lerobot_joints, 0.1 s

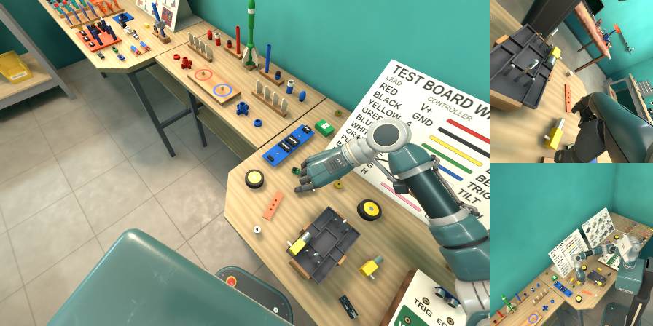R joints 48 32 -55 100 94 -89 -93, 431 -4 822, 16 22 -96, -81 58 0, 50, tips 15 2 124, 15 91 125, 6 44 74, -10 40 66, -21 39 59. Torso joints 647. Base. Head 28 58. Camera 114 30 1354, 46 25 -85, 48 -88 0
{"j1.pos": 47.7, "j2.pos": 32.4, "j3.pos": -55.4, "j4.pos": 99.7, "j5.pos": 93.7, "j6.pos": -88.7, "j7.pos": -93.4, "grip.pos": 52, "thumb_x.pos": 15.2, "thumb_y.pos": 2.3, "thumb_z.pos": 124.5, "index_x.pos": 15.0, "index_y.pos": 91.2, "index_z.pos": 125.4, "middle_x.pos": 6.0, "middle_y.pos": 43.7, "middle_z.pos": 74.2, "ring_x.pos": -9.7, "ring_y.pos": 40.1, "ring_z.pos": 65.9, "little_x.pos": -21.5, "little_y.pos": 39.2, "little_z.pos": 59.5, "t1.pos": 647.1, "forward.pos": 0.0, "left.pos": 0.0, "turn_left.pos": 0.0, "pan.pos": 28.4, "tilt.pos": 58.3}

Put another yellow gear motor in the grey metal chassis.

{"j1.pos": 46.3, "j2.pos": 31.6, "j3.pos": -55.8, "j4.pos": 97.7, "j5.pos": 92.5, "j6.pos": -87.0, "j7.pos": -94.9, "grip.pos": 53, "thumb_x.pos": 14.4, "thumb_y.pos": 1.6, "thumb_z.pos": 124.4, "index_x.pos": 15.0, "index_y.pos": 91.5, "index_z.pos": 125.4, "middle_x.pos": 6.0, "middle_y.pos": 43.9, "middle_z.pos": 73.5, "ring_x.pos": -9.8, "ring_y.pos": 40.1, "ring_z.pos": 66.0, "little_x.pos": -21.4, "little_y.pos": 38.7, "little_z.pos": 59.0, "t1.pos": 647.1, "forward.pos": -0.2, "left.pos": -0.1, "turn_left.pos": 0.0, "pan.pos": 28.4, "tilt.pos": 58.3}
